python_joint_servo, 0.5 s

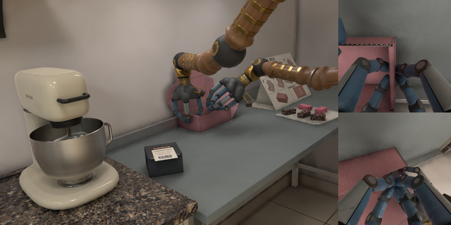R joints -98 16 108 100 29 -64 -68, 689 -51 975, 61 52 -60, 38 47 80, 5, tips 0 -12 178, 12 0 178, 0 13 178, -13 0 178. L joints -6 39 -23 50 17 -85 -23, 774 20 913, 0 -6 -100, -69 72 -4, 17, tips 0 14 175, 22 -1 175, 0 -22 175, -11 2 175. Torso joints 605. Base. Camera -216 995 1351, 73 -63 -27, -67 -74 -8
right.servo_j([-1.708, 0.286, 1.879, 1.749, 0.513, -1.113, -1.184])
right.gripper.move(0.005)
right.move_thumb(0.000, -0.012, 0.178)
right.move_index(0.012, 0.000, 0.178)
right.move_middle(0.000, 0.013, 0.178)
right.move_ring(-0.013, 0.000, 0.178)
left.servo_j([-0.107, 0.685, -0.405, 0.870, 0.301, -1.487, -0.393])
left.gripper.move(0.017)
left.move_thumb(0.000, 0.014, 0.175)
left.move_index(0.022, -0.001, 0.175)
left.move_middle(0.000, -0.022, 0.175)
left.move_ring(-0.011, 0.002, 0.175)
torso.move(0.605)
base.move(0.000, 0.000, 0.000)

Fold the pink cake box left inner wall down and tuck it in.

right.servo_j([-1.655, 0.456, 1.993, 1.632, 0.755, -1.007, -1.598])
right.gripper.move(0.000)
right.move_thumb(0.000, -0.006, 0.178)
right.move_index(0.006, 0.000, 0.178)
right.move_middle(0.000, 0.007, 0.178)
right.move_ring(-0.006, 0.000, 0.178)
left.servo_j([-0.108, 0.687, -0.405, 0.867, 0.302, -1.485, -0.394])
left.gripper.move(0.002)
left.move_thumb(0.000, 0.012, 0.174)
left.move_index(0.022, 0.002, 0.174)
left.move_middle(-0.003, -0.019, 0.174)
left.move_ring(-0.003, 0.000, 0.170)
